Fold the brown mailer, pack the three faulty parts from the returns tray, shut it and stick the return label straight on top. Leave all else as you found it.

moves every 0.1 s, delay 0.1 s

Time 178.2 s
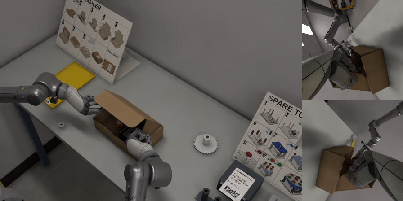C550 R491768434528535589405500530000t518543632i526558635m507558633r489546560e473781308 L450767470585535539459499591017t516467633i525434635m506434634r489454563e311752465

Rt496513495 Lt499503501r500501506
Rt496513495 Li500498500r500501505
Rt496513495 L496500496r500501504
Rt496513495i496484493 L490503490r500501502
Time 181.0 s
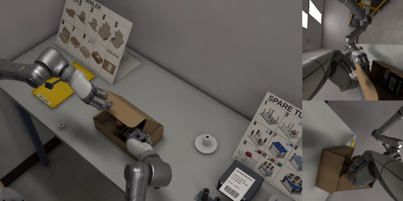C550 R491768434528535589405499530000t517543633i527557635m507558634r489546560e473781308 L461738445568570521456516589030t515472634i525426635m506427635r489457571e338735480

Rt493512496i494484492 L508515490
Rt493512496i495483492 L501518495
Rt493512496 L498515498
Rt493513495i499482491m500498499
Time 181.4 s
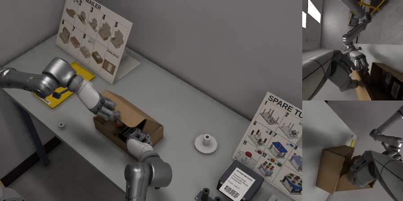C550 R491768434528535589405500530000t517543633i521557635m507558634r489546560e473781308 L463745442569570521456516589030t515472634i525426635m506427635r489457571e340740477

Rt494513495i502483493m499494497
Rt493513495
Rt493514494
Rt494515494i492487494m500497498
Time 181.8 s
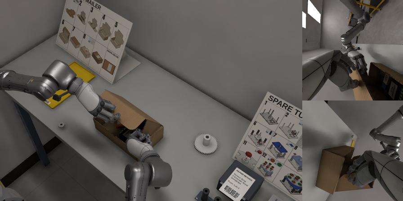C550 R491768434528536589405500530000t517541633i531555635m506556633r489546560e473781308 L463745442569570521457516589029t515472634i525426635m506427635r489457571e340740477

Rt494517494
Rt494517494 L499500499
Rt494516494i496484492
Rt494516494m500496498 Lt500501500
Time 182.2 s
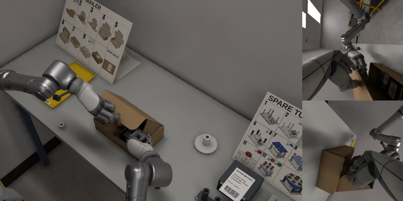C550 R491768434528536589405500530000t517542633i524557635m506556633r489546560e473781308 L463746442569570521457516589029t515472634i525426635m506427635r489457571e339740477

Rt494516494 L500500500
Rt494516494
Rt494516494
Rt495512496i497488495m500498499
